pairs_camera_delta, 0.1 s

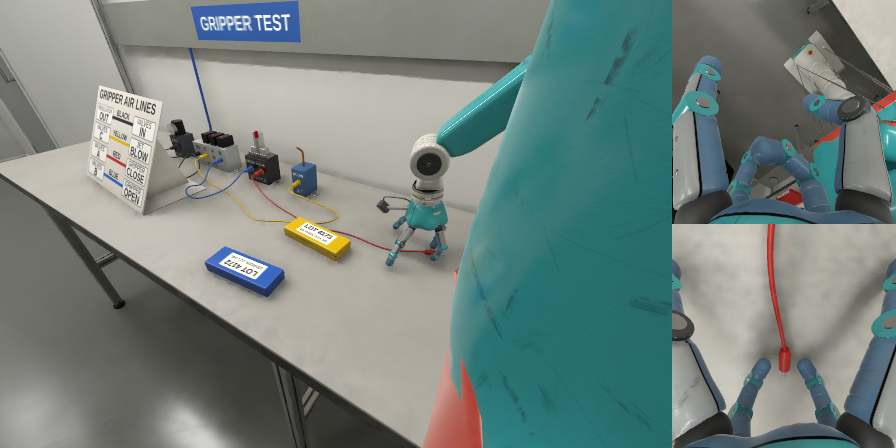R 196 56 611, 12 83 55, 87 -36 35, 110, tips 0 -95 109, 95 0 109, 0 28 123, -28 0 123. L -311 -184 -61, 0 82 58, 54 -49 68, 50, tips 0 32 123, 73 0 123, 0 -32 123, 17 0 79. Base. Head -57 35. Camera 414, 0 -81 -58

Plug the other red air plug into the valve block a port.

R: position x=+0 y=+4 z=+3 rotation rx=+0.0 ry=+0.0 rz=+0.0 grip=+1 thumb thumb_x=+0 thumb_y=-1 thumb_z=-1 index index_x=+0 index_y=+0 index_z=+1 middle middle_x=+0 middle_y=+0 middle_z=+0 ring ring_x=+0 ring_y=+0 ring_z=+0 | L: grip=-1 thumb thumb_x=+0 thumb_y=+0 thumb_z=+0 middle middle_x=+0 middle_y=+0 middle_z=+0 ring ring_x=+0 ring_y=+0 ring_z=+0 | base forward=+0 left=+0 turn_left=+0.0
